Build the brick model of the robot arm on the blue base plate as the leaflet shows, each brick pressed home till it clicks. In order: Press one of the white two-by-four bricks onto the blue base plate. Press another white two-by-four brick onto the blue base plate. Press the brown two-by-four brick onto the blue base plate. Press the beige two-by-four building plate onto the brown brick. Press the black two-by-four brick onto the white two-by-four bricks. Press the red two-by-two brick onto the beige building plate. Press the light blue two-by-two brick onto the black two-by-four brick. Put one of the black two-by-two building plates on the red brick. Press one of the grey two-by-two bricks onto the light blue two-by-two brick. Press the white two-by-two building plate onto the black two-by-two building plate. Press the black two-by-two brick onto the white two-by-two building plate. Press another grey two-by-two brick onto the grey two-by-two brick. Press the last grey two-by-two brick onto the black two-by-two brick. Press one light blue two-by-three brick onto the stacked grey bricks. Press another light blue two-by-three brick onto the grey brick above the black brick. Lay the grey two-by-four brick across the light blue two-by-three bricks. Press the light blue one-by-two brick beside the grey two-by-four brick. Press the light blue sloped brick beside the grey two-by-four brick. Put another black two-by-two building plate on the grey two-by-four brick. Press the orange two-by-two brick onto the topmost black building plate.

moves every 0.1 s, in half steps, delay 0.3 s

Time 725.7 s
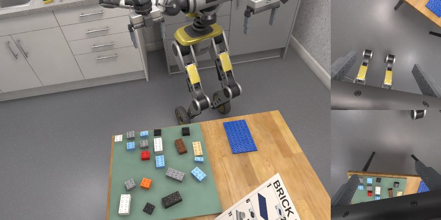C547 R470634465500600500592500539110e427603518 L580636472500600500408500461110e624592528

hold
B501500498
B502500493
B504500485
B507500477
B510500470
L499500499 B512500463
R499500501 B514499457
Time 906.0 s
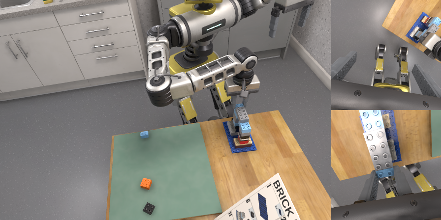C547 R551680409500600500400500493030e482633390 L590619433500600500408500460110e630587489

R500510500
R500504500
R500498500
R500496500
R500494500
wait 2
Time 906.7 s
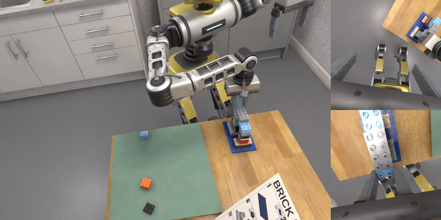C547 R551680409500600500400500493030e482633390 L590619433500600500408500460110e630587489

hold
R500502500
R500504500500498500510
R500504500500498500509
hold
hold
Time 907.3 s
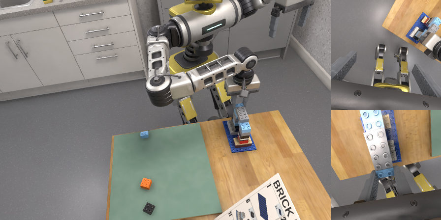C547 R551680409500600500400500493032e482633390 L590619433500600500408500460110e630587489

R500496500
R500476500
R493456498
R461456489
R428470479500500500507
R408492475
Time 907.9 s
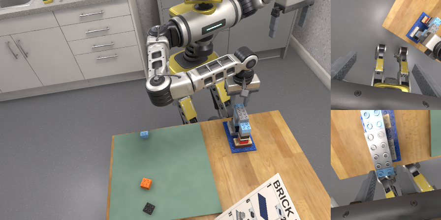C547 R551676408500600500400500493039e481631390 L590619433500600500408500460110e630587489

R402514477
R399526480
R399528483
R400528487500498503500
R400528490
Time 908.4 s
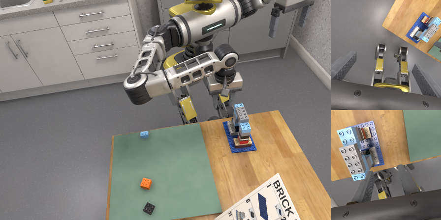C547 R529673403501600500400501493046e456631394 L590619433500600500408500460110e630587489

R400528493
R398528497
R398528500500498500500
R399528504
R398528508
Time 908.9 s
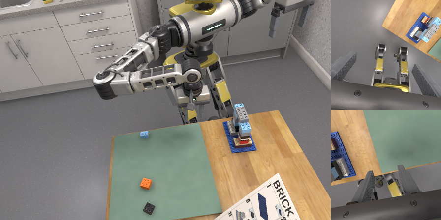C547 R499682400500600500400500492046e428633411 L590619433500600500408500460110e630587489

R399528512
R400526514e453482606
R403528517e464482607
R412530519500498500500e479480591
R425530518e489482572
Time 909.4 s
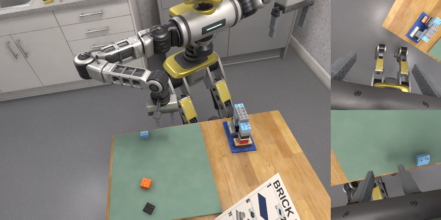C547 R474689401500600500400500491046e410628439 L590619433500600500408500460110e630587489

R451528511
R471526507
R487516503
hold
hold
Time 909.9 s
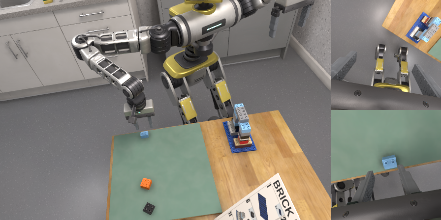C547 R455697405500600500401500490046e406624456 L590619433500600500408500460110e630587489

hold
R500512500
R500524500
R500532500
R500534500500502500500
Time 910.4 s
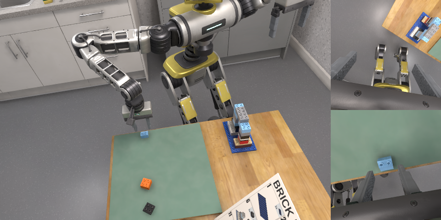C547 R454699406500600500400500490046e406624456 L590619433500600500408500460110e630587489

R500528500
R500518500
R500508500
hold
hold
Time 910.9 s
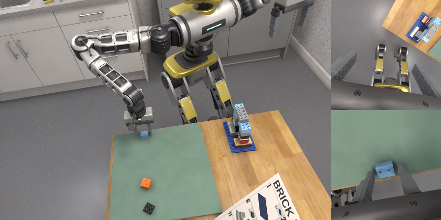C547 R454707406500600500400500491046e407624452 L590619433500600500408500460110e630587489

R500500500500500500460
R500502500500500500460
R500502500500500500462
hold
hold
hold
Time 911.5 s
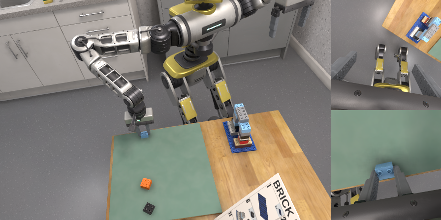C547 R454707406500600500400500491030e407624452 L590619433500600500408500460110e630587489

R501472499500492500500
R506444498500482500500e498502518
R519426497500466500500e499504508
R534422494500454500500e502508487
R546432491501448501500e505512463
R553444490501446501500e509514447
R557458489500446500500e513514440
